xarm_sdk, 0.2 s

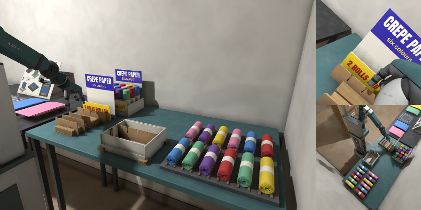R 76 -507 104, 2 -6 -100, -2 -100 6, 56, tips 15 -2 125, 15 94 126, 6 44 74. Base. Camera -735 172 432, 43 -85 -32, -89 -45 0
arm.set_servo_cartesian([75.8, -507.2, 104.2, 176.4, -1.0, -1.2])
arm.set_gripper_position(492)
arm.move_thumb(15.2, -1.7, 124.6)
arm.move_index(15.2, 94.2, 125.6)
arm.move_middle(6.1, 43.5, 74.3)
base.move(0.0, 0.0, 0.0)

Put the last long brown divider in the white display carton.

arm.set_servo_cartesian([72.7, -520.5, 105.2, 176.3, -0.7, -1.3])
arm.set_gripper_position(365)
arm.move_thumb(15.2, 9.3, 124.6)
arm.move_index(15.2, 83.2, 125.6)
arm.move_middle(6.0, 43.5, 74.8)
